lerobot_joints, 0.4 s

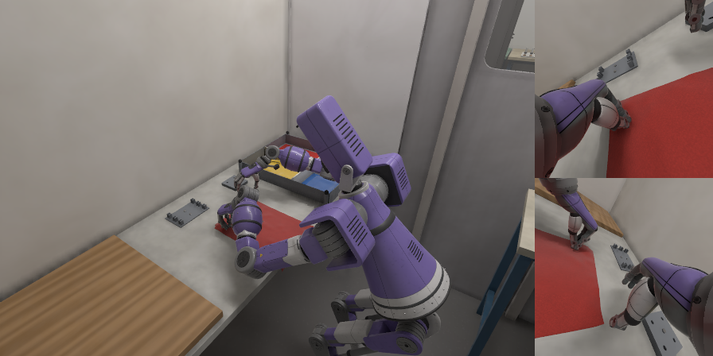R joints 97 31 -48 66 85 -61 -36, 685 -123 868, 12 18 -98, 57 79 22, 69, tips 15 5 124, 21 89 125, 4 89 125, -13 89 122. L joints 84 20 -50 95 16 -95 60, 618 86 819, 4 1 -100, -97 -25 -4, 0, tips 13 -42 125, 21 -47 124, 3 -47 125, -13 -47 122. Torso joints 328. Base. Camera -216 894 1760, 52 -68 -52, -80 -59 -2
{"right_j1.pos": 96.6, "right_j2.pos": 30.9, "right_j3.pos": -48.2, "right_j4.pos": 65.5, "right_j5.pos": 84.8, "right_j6.pos": -61.5, "right_j7.pos": -36.0, "right_grip.pos": 72, "right_thumb_x.pos": 14.6, "right_thumb_y.pos": 4.8, "right_thumb_z.pos": 124.5, "right_index_x.pos": 21.1, "right_index_y.pos": 89.3, "right_index_z.pos": 125.3, "right_middle_x.pos": 3.7, "right_middle_y.pos": 88.8, "right_middle_z.pos": 125.1, "right_ring_x.pos": -12.8, "right_ring_y.pos": 89.4, "right_ring_z.pos": 121.8, "left_j1.pos": 83.6, "left_j2.pos": 20.2, "left_j3.pos": -49.8, "left_j4.pos": 95.4, "left_j5.pos": 16.4, "left_j6.pos": -94.8, "left_j7.pos": 59.6, "left_grip.pos": 0, "left_thumb_x.pos": 12.5, "left_thumb_y.pos": -42.3, "left_thumb_z.pos": 125.3, "left_index_x.pos": 20.5, "left_index_y.pos": -47.2, "left_index_z.pos": 124.5, "left_middle_x.pos": 3.2, "left_middle_y.pos": -47.2, "left_middle_z.pos": 125.2, "left_ring_x.pos": -12.6, "left_ring_y.pos": -46.9, "left_ring_z.pos": 121.6, "t1.pos": 327.9, "forward.pos": 0.0, "left.pos": 0.0, "turn_left.pos": 0.0}

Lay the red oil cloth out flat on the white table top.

{"right_j1.pos": 96.6, "right_j2.pos": 30.9, "right_j3.pos": -48.2, "right_j4.pos": 65.5, "right_j5.pos": 84.8, "right_j6.pos": -61.5, "right_j7.pos": -36.0, "right_grip.pos": 73, "right_thumb_x.pos": 14.6, "right_thumb_y.pos": 4.5, "right_thumb_z.pos": 124.4, "right_index_x.pos": 21.1, "right_index_y.pos": 89.0, "right_index_z.pos": 125.2, "right_middle_x.pos": 3.8, "right_middle_y.pos": 88.2, "right_middle_z.pos": 125.1, "right_ring_x.pos": -12.7, "right_ring_y.pos": 89.6, "right_ring_z.pos": 121.8, "left_j1.pos": 84.4, "left_j2.pos": 20.0, "left_j3.pos": -49.3, "left_j4.pos": 95.6, "left_j5.pos": 16.8, "left_j6.pos": -95.7, "left_j7.pos": 59.1, "left_grip.pos": 0, "left_thumb_x.pos": 14.7, "left_thumb_y.pos": -42.4, "left_thumb_z.pos": 124.0, "left_index_x.pos": 21.9, "left_index_y.pos": -50.9, "left_index_z.pos": 125.6, "left_middle_x.pos": 3.6, "left_middle_y.pos": -51.8, "left_middle_z.pos": 125.3, "left_ring_x.pos": -12.6, "left_ring_y.pos": -52.0, "left_ring_z.pos": 121.5, "t1.pos": 327.9, "forward.pos": -0.1, "left.pos": 0.1, "turn_left.pos": 0.0}
